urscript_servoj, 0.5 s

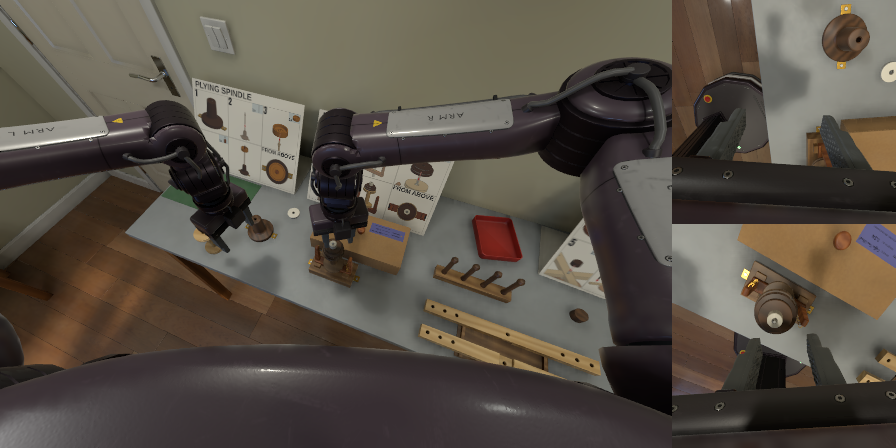R joints 96 10 -107 97 -73 4 161, 424 16 217, 0 0 -100, 26 -97 0, 44. L joints 100 57 -112 114 -75 -1 -152, 427 254 216, 0 0 -100, 89 -46 0, 74. Torso joints 853. Base. Head 3 57. Camera 130 5 750, 53 3 -85, 5 -100 0
servoj([1.6841, 0.1700, -1.8666, 1.6865, -1.2819, 0.0752, 2.8180]) # right
rq_move(153) # right
servoj([1.7405, 1.0005, -1.9581, 1.9812, -1.3105, -0.0201, -2.6561]) # left
rq_move(83) # left
set_torso([0.853])
set_base([0.000, 0.000, 0.0000])
set_head([0.0529, 1.0009])

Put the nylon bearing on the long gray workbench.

servoj([1.6840, 0.1709, -1.8668, 1.6872, -1.2812, 0.0745, 2.8179]) # right
servoj([1.7405, 0.9994, -1.9581, 1.9811, -1.3107, -0.0204, -2.6554]) # left
set_base([0.015, -0.003, 0.0281])
